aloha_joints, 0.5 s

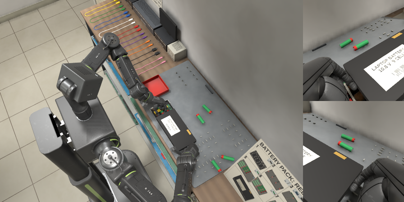R joints 94 78 -125 126 52 -23 64, 415 -215 69, -10 42 -90, 98 20 -2, 12, tips 13 22 105, 12 56 105, 6 37 62, -9 33 56, -18 33 50. L joints 86 43 -118 129 22 -49 114, 410 31 68, -9 -41 -91, -98 18 2, 12, tips 13 -22 105, 12 -57 105, 6 -37 62, -8 -34 55, -18 -33 50. Torso joints 711. Base. Camera 103 -617 1370, 19 49 -85, 88 -47 -7
[1.500, 0.752, -2.055, 2.260, 0.387, -0.853, 1.998, 0.15, 0.013, -0.022, 0.105, 0.012, -0.057, 0.105, 0.006, -0.037, 0.062, -0.008, -0.034, 0.055, -0.018, -0.033, 0.050, 1.640, 1.363, -2.190, 2.200, 0.913, -0.399, 1.114, 0.15, 0.013, 0.022, 0.105, 0.012, 0.056, 0.105, 0.006, 0.037, 0.062, -0.009, 0.033, 0.056, -0.018, 0.033, 0.050, 0.711, 0.000, 0.000, 0.000]

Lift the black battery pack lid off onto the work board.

[1.422, 0.346, -1.935, 2.104, 0.455, -1.052, 2.121, 0.17, 0.012, -0.022, 0.105, 0.014, -0.060, 0.106, 0.006, -0.037, 0.062, -0.008, -0.034, 0.055, -0.018, -0.033, 0.050, 1.694, 1.632, -2.186, 2.025, 1.811, -0.457, 0.040, 0.18, 0.013, 0.022, 0.105, 0.014, 0.061, 0.106, 0.005, 0.036, 0.061, -0.009, 0.033, 0.056, -0.018, 0.033, 0.049, 0.711, 0.000, 0.000, 0.000]
